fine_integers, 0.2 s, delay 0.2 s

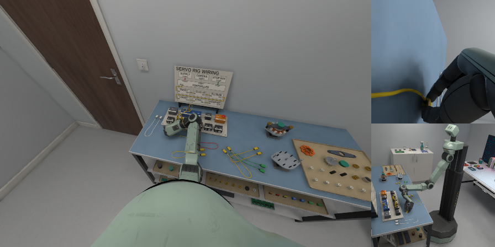R 688 50 21, 61 39 -69, -50 87 5, 2, tips 20 41 148, 22 71 150, 8 54 76, -13 51 68. Base. Head -8 50. Camera 106 -11 777, 64 -9 -76, -13 -99 0
68818,5001,2136,-5840,22854,3175,188,1973,4136,14806,2249,7063,15039,813,5405,7649,-1326,5125,6795,0,0,0,-1328,8686

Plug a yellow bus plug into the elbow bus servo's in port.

69195,5059,4244,-3037,27315,2087,16,2342,5447,14435,2354,5774,14642,812,5405,7636,-1426,5225,6695,0,0,1,-1307,8692
